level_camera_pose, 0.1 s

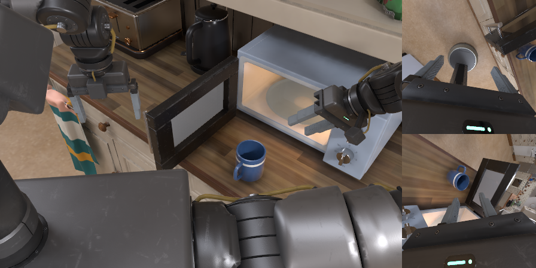R 205 533 568, -62 71 32, -77 -63 -8, 46. L -218 499 582, 0 100 0, 100 0 6, 110. Camera 777, -2 70 72, 100 3 0
R551633392438571532423437492046 L446625396500600500600500506110

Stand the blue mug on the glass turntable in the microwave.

R545637392426551544440420493046 L445625396500600500600500506110
